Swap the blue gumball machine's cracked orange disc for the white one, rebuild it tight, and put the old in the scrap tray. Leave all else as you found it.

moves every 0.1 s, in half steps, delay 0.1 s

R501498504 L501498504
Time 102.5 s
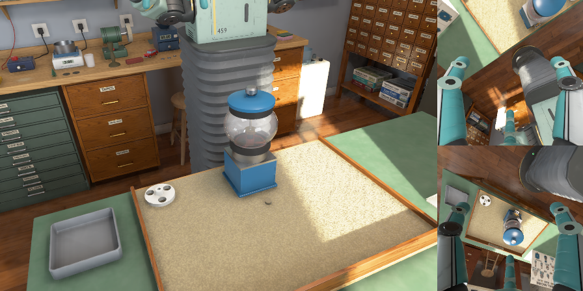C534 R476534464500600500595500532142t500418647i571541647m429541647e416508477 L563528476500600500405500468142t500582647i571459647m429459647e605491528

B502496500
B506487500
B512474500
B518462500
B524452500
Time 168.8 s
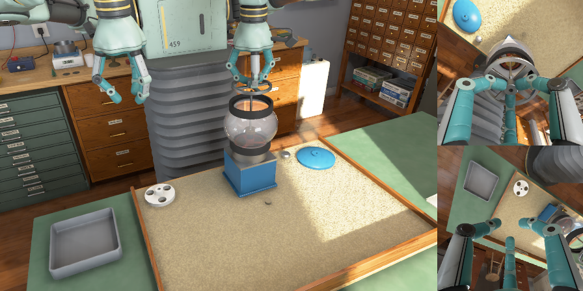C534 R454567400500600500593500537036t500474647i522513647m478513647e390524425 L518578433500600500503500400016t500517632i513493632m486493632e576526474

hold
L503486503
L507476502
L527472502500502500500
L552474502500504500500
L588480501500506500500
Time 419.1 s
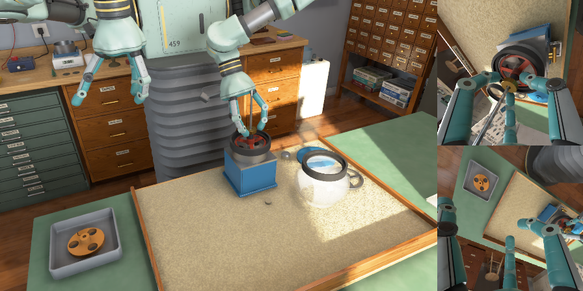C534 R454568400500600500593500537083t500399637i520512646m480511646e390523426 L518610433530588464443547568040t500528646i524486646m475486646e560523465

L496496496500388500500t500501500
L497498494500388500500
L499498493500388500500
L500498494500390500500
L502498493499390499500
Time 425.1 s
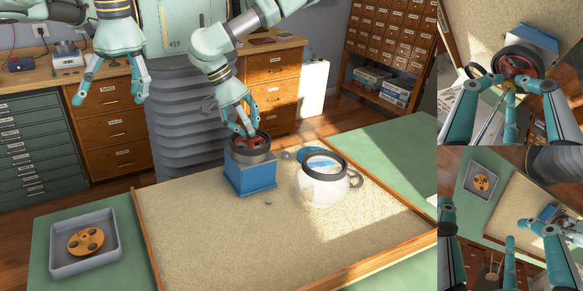C534 R454568400501600500593500537083t500399637i520512646m480511646e390523426 L518610433544588481419548535023t500517645i517490646m481491646e551526460

L505496511501612501500t500494497i488506495m515502494e574486539
L507496510500612500500
L508496509500612500500i489508494
L508496509499614501500i489509493m515499494
L508496506500614500500t500492496i487512492m517498494
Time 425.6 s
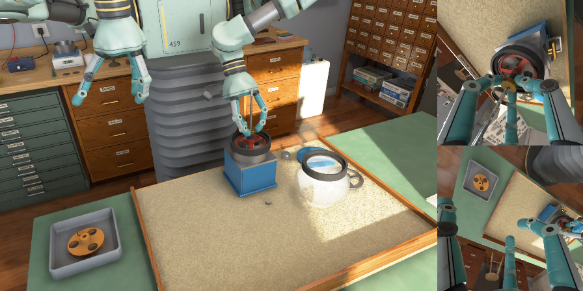C534 R454568400501600500593500537083t500399637i520512646m480511646e390523426 L519610434519588457465547581023t500518645i517487647m481494645e564522467

L508496506500608500500t500491496i485513491m519498494
L504494504500580500500t500490495i484516489m520498493
Lm520497493
Li485517489m519495493
Li485518489
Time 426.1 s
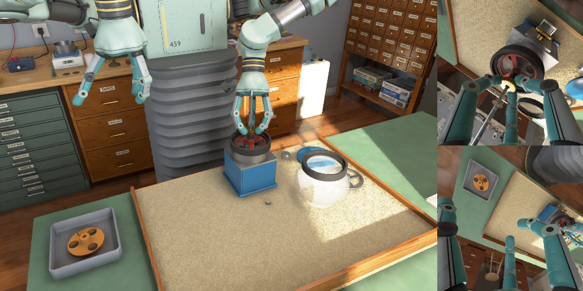C534 R454568400500600500593500537083t500399637i520512646m480511646e390523426 L519610433493588453513547587022t500517645i517486647m483495644e580522479

hold
Li486519489m519494494
Lt500493497i487511493m514499496
Lt500497499i496505498m505499499
L497496506500500500500t500501500i501500500m499500500
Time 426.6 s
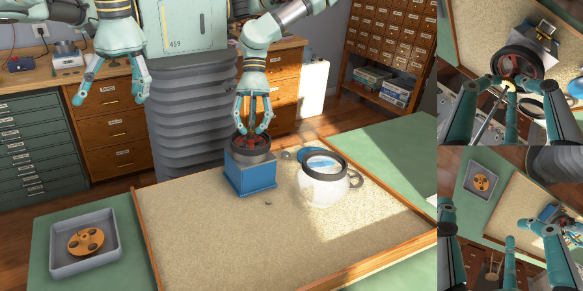C534 R454568400500600500593500537083t500399637i520512646m480511646e390523426 L519610433493588453514547587023t500517645i517486647m482495644e581522479

L497496506t500502500i502499500m499498500
L497496506500492500500t500503500i503499500m498497500
L496498504500464500500t500504500i504498500m498497500
L493498501500434500500t500508500i506499499m495493501
L490498501501410501500i505500499m493491501
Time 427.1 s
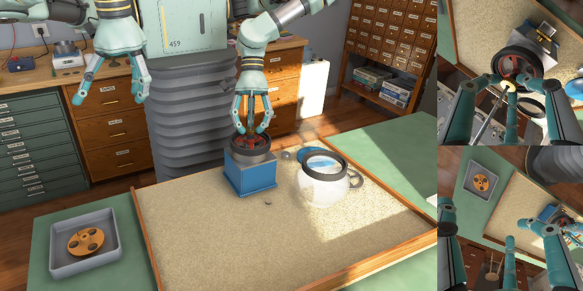C534 R454568400500600500593500537083t500399637i520512646m480511646e390523426 L519610434496588453507547588032t500522646i521484647m478493645e580522479

L489498500500396500500t500505500i504501499m497494501
L490498498500392500500t500503501i502501500m500497501
L492496500499390499500i501501500
L493496498499392499500
L493498498500392500500
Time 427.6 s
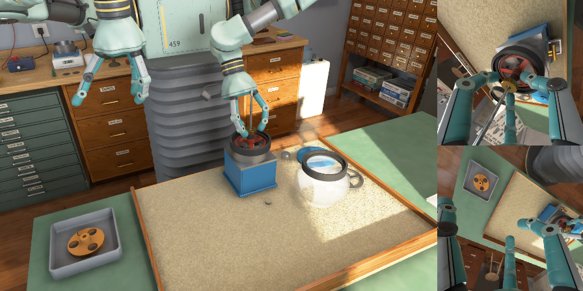C534 R454568400500600500593500537083t500399637i520512646m480511646e390523426 L518610433527588462450547573043t500529647i525485646m475486646e564523467

L494498497500392500500
L496498496500392500500
L496498496500392500500
L497496494500398500500
L499496496500424500500
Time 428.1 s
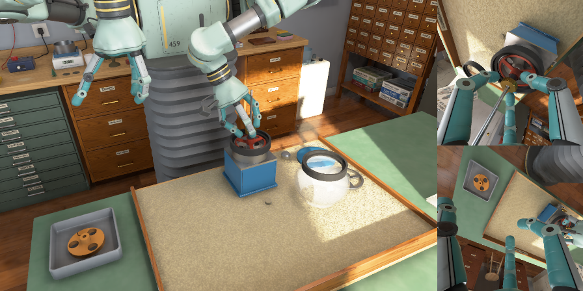C534 R454568400500600500593500537083t500399637i520512646m480511646e390523426 L517610433545588489414547521043t500529647i526485646m475486646e552527460

hold
hold
L500498503
hold
hold
hold
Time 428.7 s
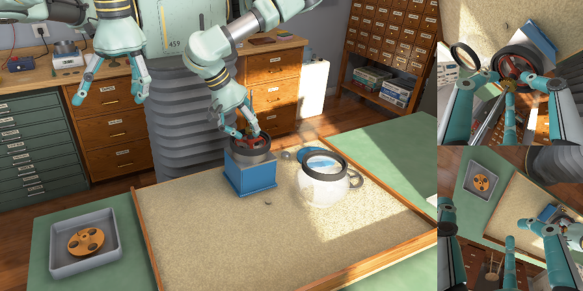C534 R454568400500600500593500537083t500399637i520512646m480511646e390523426 L517610433547588501412547498043t500529647i526485646m475486646e549530458

hold
L503500503
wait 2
L503498503t500491500i493504500m507504500
Lt500487500i490506500m510506500
L503498503500502500500t500487500i490506500m510506500
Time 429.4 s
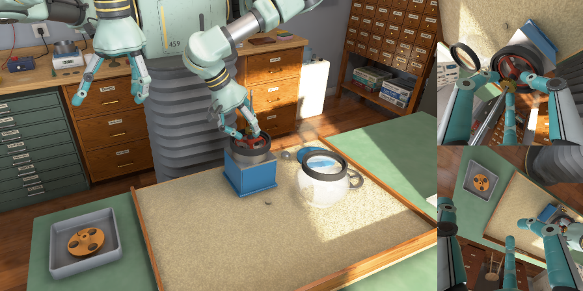C534 R454568400500600500593500537083t500399637i520512646m480511646e390523426 L517610433547588501412547498040t500528647i524486647m476486646e549530458

Lt500494500i490506500m502501500
L501500501500504500500t500499499i497501499m503501499
Lt500492496i489506494m512506494
L503500503500504500500t500485492i480511487m522511488
L501498501499508501500i481511489m521511489
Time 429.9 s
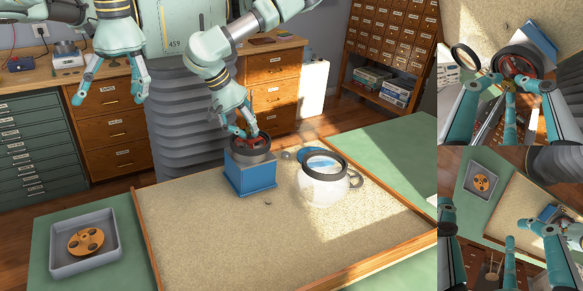C534 R454568400501600500593500537083t500399637i520512646m480511646e390523426 L517610433547588501412547499025t500517647i519489648m480489647e549530458

L501498504499524501500t500488494m520509490
L500496506499542501500
L501496507500558500500t500487494i481511489m522508490e517488509
L501496510500566500500t500485492i479513487m524508488
L501496510500570500500t500484491i477515485m527508486
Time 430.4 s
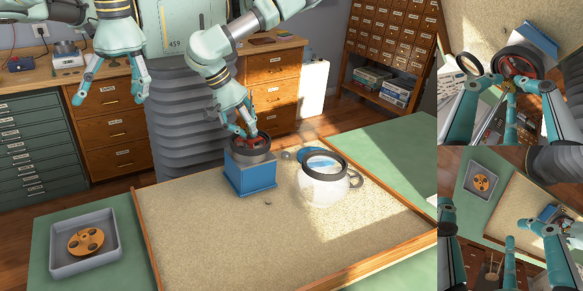C534 R454568400500600500593500537083t500399637i520512646m480511646e390523426 L517610433546588493413547514023t500516646i517489647m480493646e550528459

L504496510499570501500t500483491i477515485m529507486
L504496510499570501500m529505486
L504494510499570501500i479517485
L504494510500570500500
L506494509500570500500m527504487
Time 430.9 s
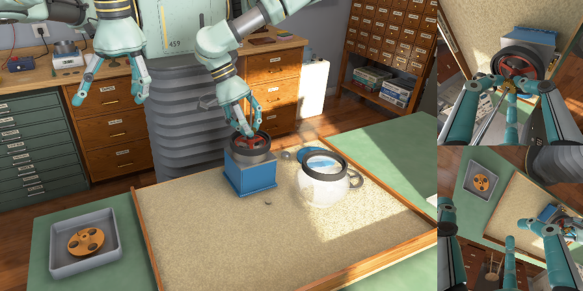C534 R454568400500600500593500537083t500399637i520512646m480511646e390523426 L518611433538588472428547551018t500514645i515490646m482494645e555525462

L504494510500570500500
L504492510500568500500i479517485m527502487
L501492507500550500500
Li480521484m527499488
hold
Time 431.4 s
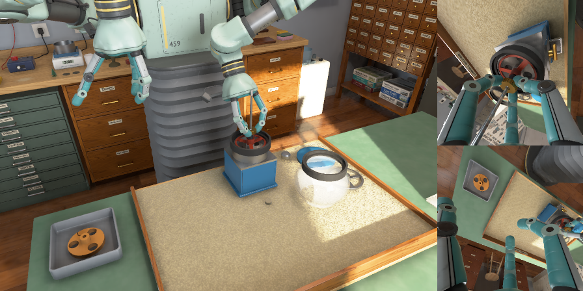C534 R454568400500600500593500537083t500399637i520512646m480511646e390523426 L519611434523588459458547577020t500514646i516487647m482496644e564522467

Li480523484m527496489
hold
Lt499483491i479524482m528496489
Li476512485m520512488
Li474512484m520514487
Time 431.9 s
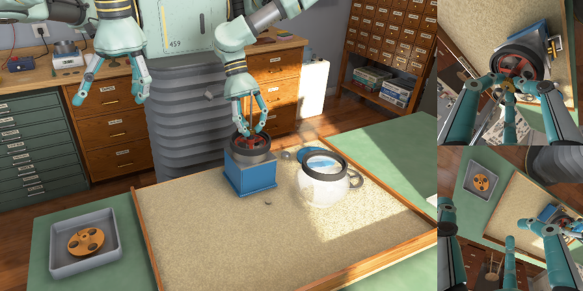C534 R454568400500600500593500537083t500399637i520512646m480511646e390523426 L519611434521588458461547579016t500512645i518492647m487490644e565522468

L496496501501502501500
Lt500484491
L497496503
hold
hold
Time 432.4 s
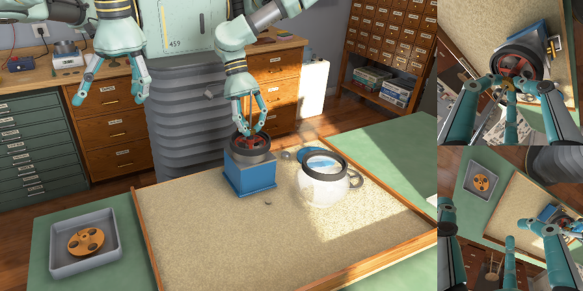C534 R454568400500600500593500537083t500399637i520512646m480511646e390523426 L519611434520588458462547580016t500512645i517488647m486495644e566522468

hold
hold
hold
hold
hold
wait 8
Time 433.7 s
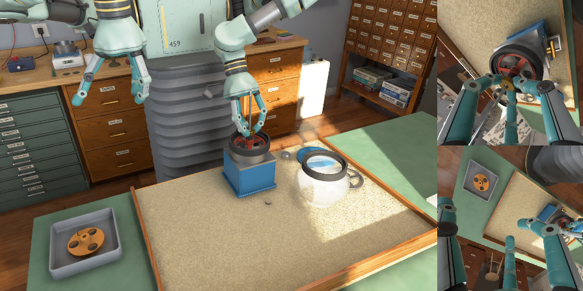C534 R454568400500600500593500537083t500399637i520512646m480511646e390523426 L518611434520588458462547580016t500512645i517488647m487495644e565522468

hold
L503496506500520500500e522510512
L504496507500542500500
L507496507500562500500
L507496507500566500500
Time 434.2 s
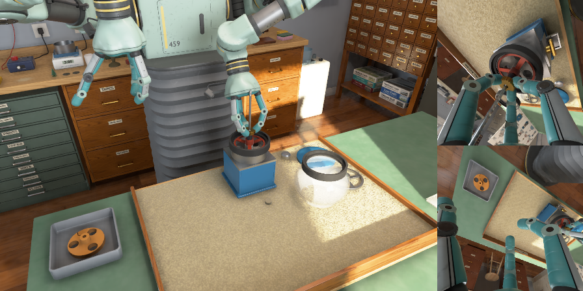C534 R454568400501600500593499537083t500399637i520512646m480511646e390523426 L518611434515588456471547584015t500511645i517488647m487496644e568522469

L507494507500550500500i476517484m520507489
Li477519484m520505490
Li478521484m520503490
Lm520502490
L500494508499502501500i477523483
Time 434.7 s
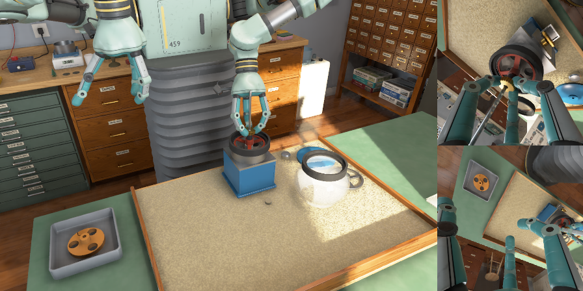C534 R454568400500600500593500537083t500399637i520512646m480511646e390523426 L519611433503588453494547588014t500511645i516485647m488500643e575523475

Li478522483m519500491
hold
L500492508
Lt500489494i481515488m513503494
Lt500496498i493507497m505500498
Lt500500499i500501500m500499500
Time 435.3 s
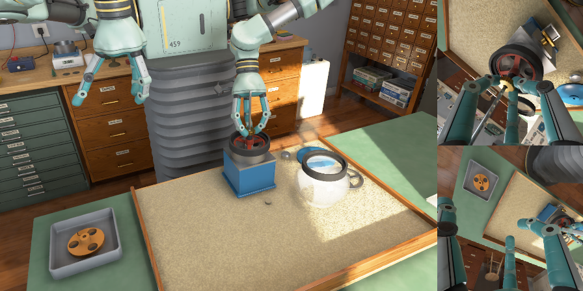C534 R454568400500600500593500537083t500399637i520512646m480511646e390523426 L519611433503588453494547588016t500512645i517485648m487500643e576523475

L498492507500498500500t500501499i501500499m499499499
L497494506500492500500t500502499i501500499m499498500
L496494504500464500500t500502499i502500498m498498499
L493496501500432500500t500512500i507500498m491491501
L492498500500404500500t500515501i507501498m488488502
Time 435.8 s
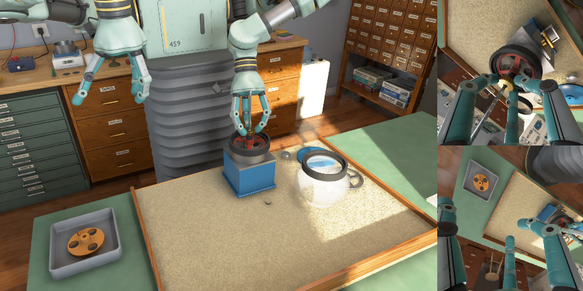C534 R454568400500600500593500537083t500399637i520512646m480511646e390523426 L519610434507588453487547587026t500517645i522482648m483497643e575523474

L490498498500392500500t500511501i506502499m492489503
L492498497500388500500t500504501i501502500m497494502
L492498497500392500500i498502500m501498501
L494496500500420500500
hold
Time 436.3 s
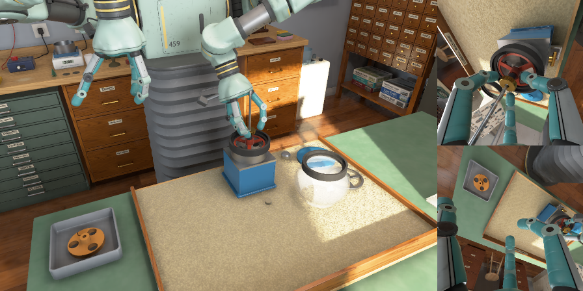C534 R454568400500600500593500537083t500399637i520512646m480511646e390523426 L518610433535588469433547558044t500530647i526485647m474485646e559524464

hold
L501498504
hold
hold
L500498500t500495500i497502500m503502500
L497498497500502500500t500488500i490506500m510506500
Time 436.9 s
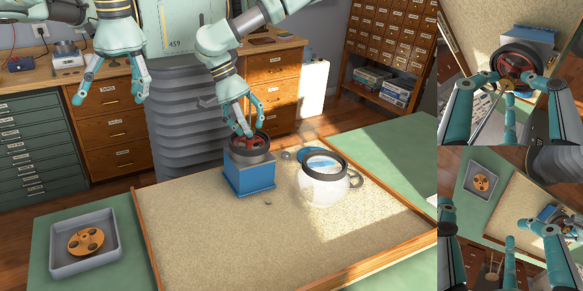C534 R454568400500600500593500537083t500399637i520512646m480511646e390523426 L518610434539588474426547549043t500530647i525485646m475486646e555525462

Lt500488500i490506500
L500498500500504500500t500488500m510506500
Lt500499499i497502498m502501499
L501500501500504500500t500494495i488507493m511506493
L501500501500504500500t500487491i479513487m520510487
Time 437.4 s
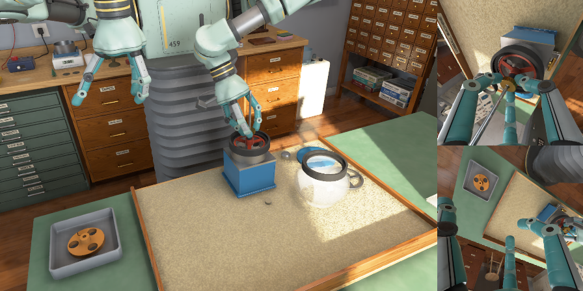C534 R454568400500600500593500537083t500399637i520512646m480511646e390523426 L517610433539588473427547550025t500518648i520488648m481490648e555525462

L500498503500506500500t500484490i477514485m522511485
L500496506500520500500t500486492m522510487
L501494507500538500500i479513487m521508488
L504494507500552500500t500488494i480513488m518507490
L503492509499558501500
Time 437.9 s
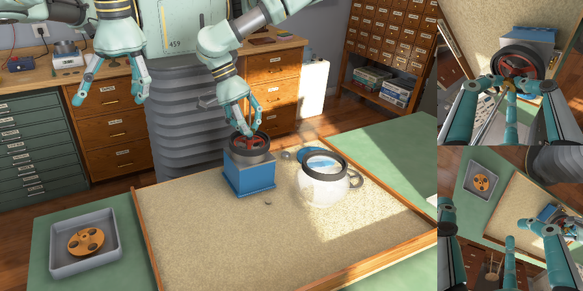C534 R454568400500600500593500537083t500399637i520512646m480511646e390523426 L518611433537588471431547556016t500514643i515489645m485496643e556525462

L503492509499560501500i481515488m519504491
L503492509499560501500t500487493i482517487m520502492
L503492509500562500500
L503492509500562500500t500486493i482520486m519499493
L501492507500562500500i483522485m518496493
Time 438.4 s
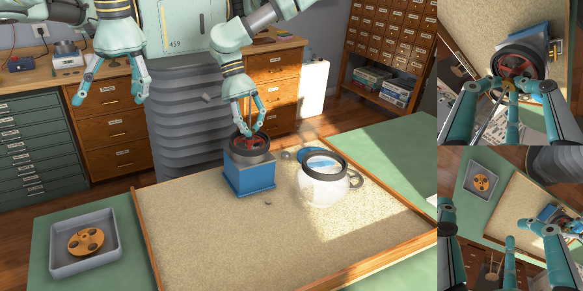C534 R454568400500600500593500537083t500399637i520512646m480511646e390523426 L518611433523588459457547577016t500514644i514486646m487501642e564523467

L501492507499560501500
L497490506499546501500t500487494i480519485m514500494
hold
Li480520485
L493490507t500488493i482522486m513499494
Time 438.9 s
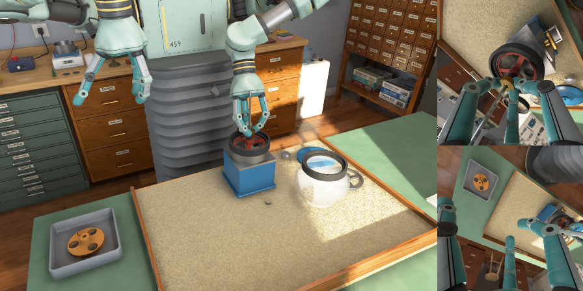C534 R454568400500600500593500537083t500399637i520512646m480511646e390523426 L519611433508588454484547587011t500511644i512483646m492503640e572522473

Lt500486492i481522485m515500493
hold
hold
Lt500485492i481524484
hold
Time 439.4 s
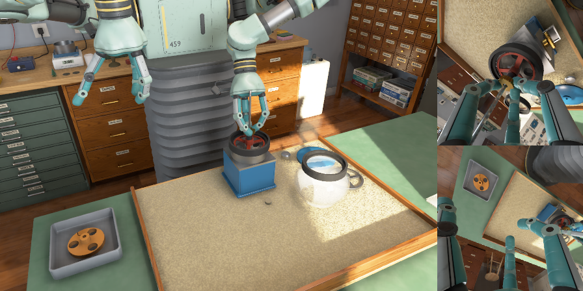C534 R454568400500600500593500537083t500399637i520512646m480511646e389523426 L519611433507588454486547587013t500512644i509480646m492506639e573522473

Li485523488m515500493
Lt500492496i492509496m507500496
L497498500503498500500t500499499i501501501m501499499
L497500500503496500500t500500499i503500501m499498500
Lt500502499i504500501m498498500
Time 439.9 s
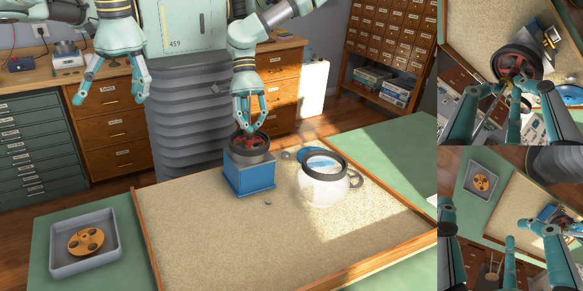C534 R454568400500600500593500537083t500399637i520512646m480511646e390523426 L519610434507588453487548587016t500514646i504479643m490507641e573522473

L496500499500478500500t500502499i505499501m498497500
L494500497500450500500t500508499i513499502m490491502
L492498497500422500500t500513500i520497503m485483504
L490498496500406500500t500513501i525501504m482481505
L489498497500398500500t500506501i518504503m491484504
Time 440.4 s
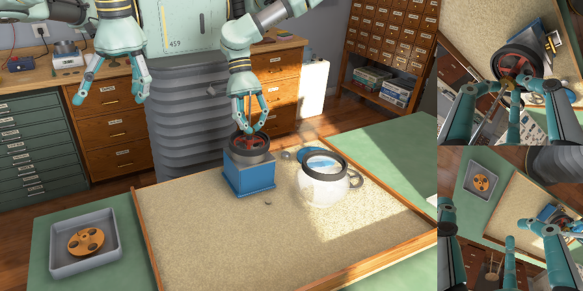C534 R454568400500600500593500537083t500399637i520512646m480511646e390523426 L518610433516588455470547583030t500523645i513478644m481499643e568522470

L492496497500398500500i505507501m499492502
L494496500500416500500i498505500m503498501
L497496503500446500500
Li497502500
Lm501500500
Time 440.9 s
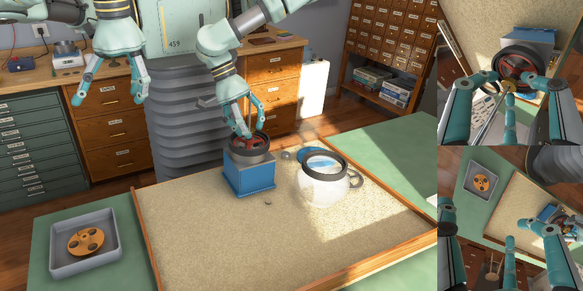C534 R453568400501600500593499537083t500399637i520512646m480511646e390523426 L517610433538588473428547551044t500530646i527484646m474485646e555524462

L501498501
hold
hold
Lt500491500i492505500m508504500
L501498504500502500500t500488500i490506500m510506500
Lt500488500i490506500m510506500
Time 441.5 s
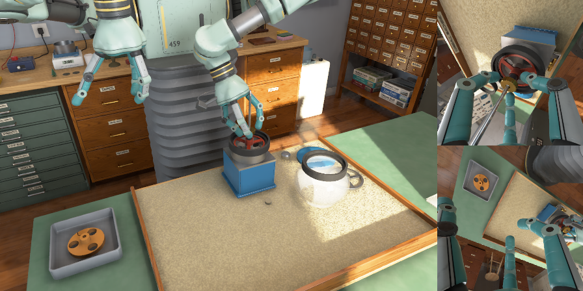C534 R454568400500600500593500537083t500399637i520512646m480511646e390523426 L517610433539588474426547549040t500528646i524486647m476486647e554525462

L503498503500504500500t500496500i497502500m503502500
Lt500497498i492504496m506503496
L503498503500504500500t500493495i486508491m512507492
Lt500490493i483510489m516509490
L501496504500504500500t500490495i484509491m515507492
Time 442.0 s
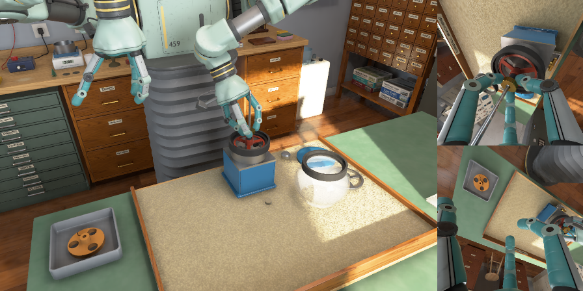C534 R454568400500600500593500537083t500399637i520512646m480511646e390523426 L517610433539588473427547550023t500519646i518490647m483491646e555525462

L500494506500516500500t500489494i482510490m517507491
L500494508500538500500t500487494i480511489m519508490
L501494510500556500500t500485493i478512487m521509488
L504494510500570500500e550496526
L504494510499574501500i479515486e559496532
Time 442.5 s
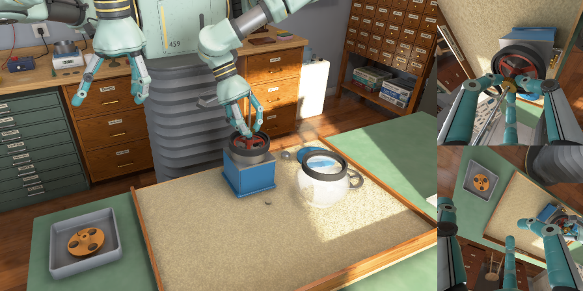C534 R454568400501600500593499537083t500399637i520512646m480511646e390523426 L518611433535588468435547560022t500517645i517489646m483493645e557524463

L506496509499576501500t500487493i479515486m519508489e566498536
L506494509499576501500m519506490e567498541
L507494507500576500500
L507494507500562500500t500487494m520505490
L504494507500542500500
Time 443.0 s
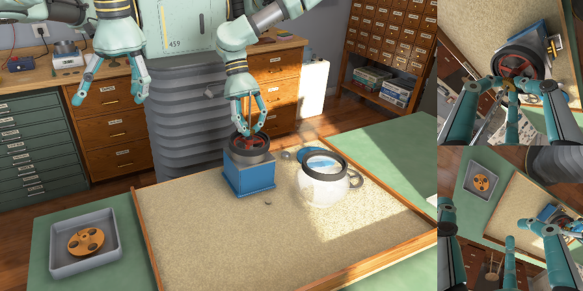C534 R454568400501600500593499537083t500399637i520512646m480511646e390523426 L518611433515588455471547583016t500514644i514487646m485498643e568523470

Li479517486
Li478517485m521506489
Lt500486493
L500496506m521506489
Li476516484
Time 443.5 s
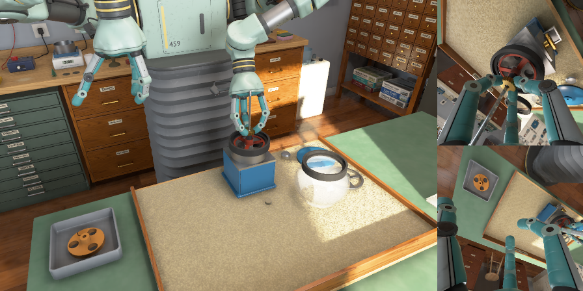C534 R454568400500600500593500537083t500399637i520512646m480511646e390523426 L518611433507588453486547587016t500514644i515488647m486497644e573523473

Li476517484m521508488
Lt500489494i479515487m517506491
L499496504500498500500t500501498i493507494m505499497
Lt500514502i507498499m491491502
Lt500517503i511496500m487489503
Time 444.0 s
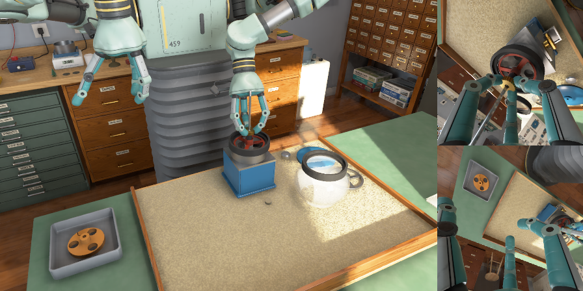C534 R454568400500600500593500537083t500399637i520512646m480511646e390523426 L518611433507588453487547587016t500514644i516489647m486496644e573523473

L499496504500498500500t500516503i512495501m485487503
L500496503500496500500t500507501m491493502
L497496500500478500500i503498500m497497500
L496496499500450500500
L493496498500426500500i499501500
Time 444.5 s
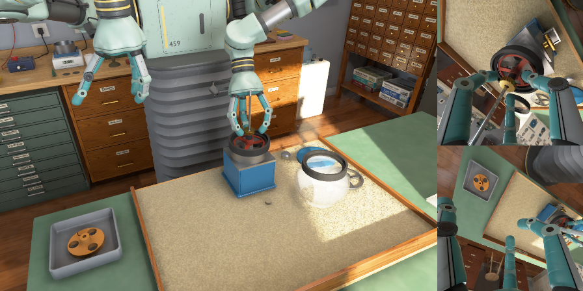C534 R454568400500600500593500537083t500399637i520512646m480511646e390523426 L518610433508588454484547587049t500532647i528484647m472484647e572522472

L492498500500410500500m501500500
L492496500500404500500
L493496498500402500500
L494496497499402499500
L496496496499402499500
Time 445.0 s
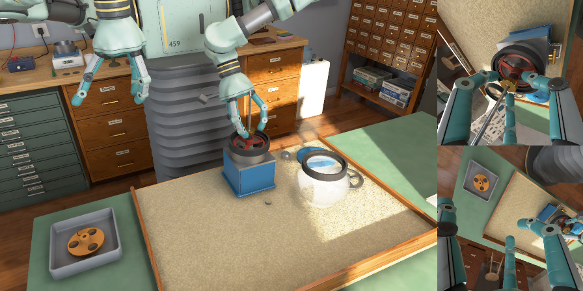C534 R454568400500600500593500537083t500399637i520512646m480511646e390523426 L517610433531589465440546565047t500532647i527485647m473484647e559524464

L497498497500420500500
L497498500500448500500
hold
L500496503
hold
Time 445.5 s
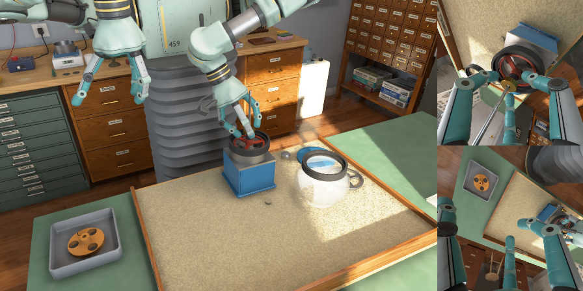C534 R454568400500600500593500537083t500399637i520512646m480511646e390523426 L517610432544588484417547530047t500532647i527485647m473484647e551527460

hold
Lt500498500i499500500m500501500
Lt500490500i492505500m508505500
L501498501500502500500t500487500i489506500m510506500
L501498504t500487500i489506500m510506500
L501498504500504500500t500494500i490506500m511506500
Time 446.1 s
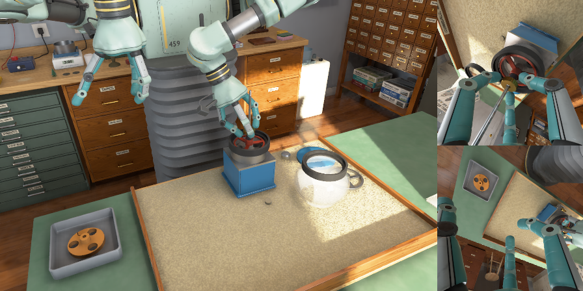C534 R454568400500600500593500537083t500399637i520512646m480511646e390523426 L517610432544588484417547529033t500523647i522488647m478487647e551526460

Lt500498499i498501499m502501499
L501498504500504500500t500491495i489506493m510506494
Lt500484492i480511487m519511488
L501498504500504500500t500480489i475514483m524514484
L501496504i476514485
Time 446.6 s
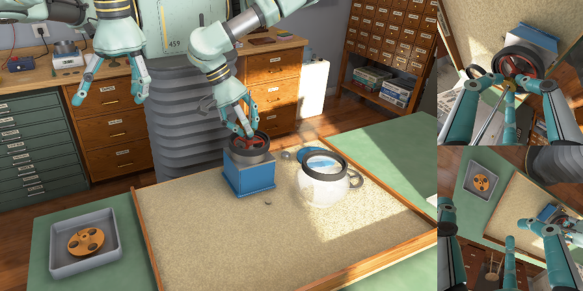C534 R454568400500600500593500537083t500399637i520512646m480511646e390523426 L517610432544588483417547531023t500518647i517490647m482490646e551526460

L501494504500506500500i476513485
L501494504500516500500m523512486
L501494507500528500500
L501494507499538501500
L503494509499542501500t500484492i480512488m521509489
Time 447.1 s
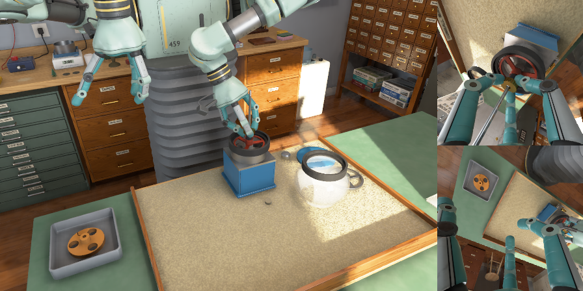C534 R454568400501600500593499537083t500399637i520512646m480511646e390523426 L517610432543588481420547537022t500517646i517490646m482492646e552526460

L503494509499544501500t500487494i482512490m519506492e529496513
L501494504499546501500t500487494i481513489m516507492
L500494506500546500500t500484492i478515486m518507490
L500496506500544500500t500482490i476516484m520508488
L500496506500532500500
